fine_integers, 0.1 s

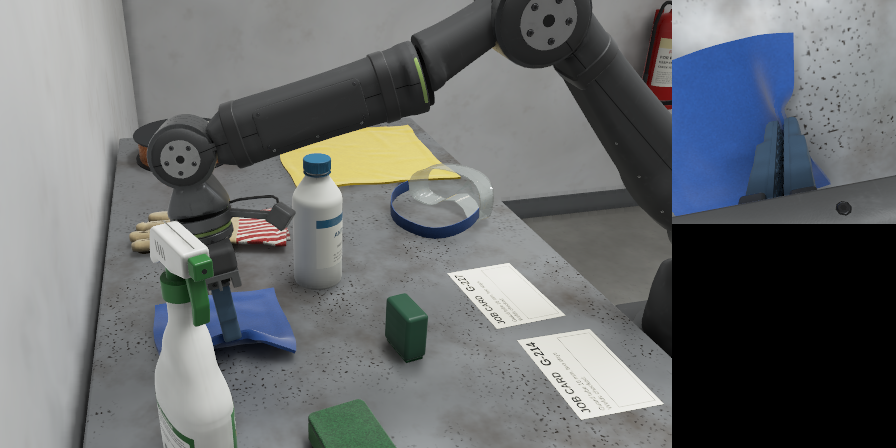R 670 -46 43, -14 15 -98, -4 99 16, 4. Camera 708 641 528, -21 -87 -45, -97 24 1
67004,-4577,4259,742,-29901,-2347,357

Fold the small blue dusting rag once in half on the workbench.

67063,-6517,5937,924,-29586,-4561,5
